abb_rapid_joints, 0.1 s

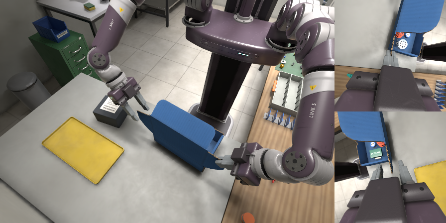R joints 12 57 6 70 -140 -60 64, 571 -170 192, 3 56 -83, 98 -16 -7, 46. L joints 9 73 -5 50 -146 -75 69, 607 149 194, -8 -56 -83, -100 2 8, 2. Torso joints 782. Base. Camera 857 102 710, -52 -29 -80, -49 87 0
T_ROB_R: MoveAbsJ [12.0,56.8,5.6,70.0,-140.4,-60.3,64.3], vmax, fine, tool0;
T_ROB_R: g_MoveTo 45.6;
T_ROB_L: MoveAbsJ [8.6,73.4,-4.9,49.7,-146.0,-75.4,69.0], vmax, fine, tool0;
T_ROB_L: g_MoveTo 1.8;
Set_torso [782.3];
Set_base [0.0,0.0,0.0];

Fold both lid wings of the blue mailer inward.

T_ROB_R: MoveAbsJ [12.0,57.0,5.6,69.9,-140.5,-60.4,64.3], vmax, fine, tool0;
T_ROB_R: g_MoveTo 5.6;
T_ROB_L: MoveAbsJ [8.5,73.3,-4.9,49.9,-146.1,-75.1,69.1], vmax, fine, tool0;
T_ROB_L: g_MoveTo 0.5;
Set_base [0.0,-0.1,0.0];
